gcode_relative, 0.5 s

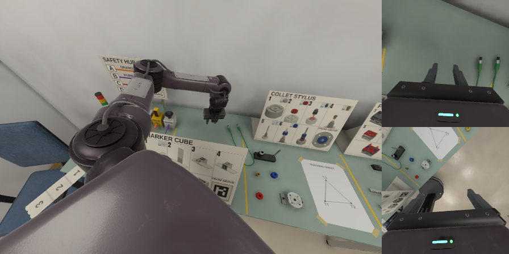R 457 -336 457, 0 0 -100, 0 -100 0, 110. L 531 357 93, 14 18 -97, 78 -63 -1, 38. Base. Head 49 52. Camera 105 57 685, 41 47 -79, 75 -66 0

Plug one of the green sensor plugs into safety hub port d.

T1 G91 G1 X0.3 Y-0.6 Z-0.2
T2 G91 G1 X77.5 Y-70.4 Z-14.4 A-1.2 B1.1 C4.1 S38.4
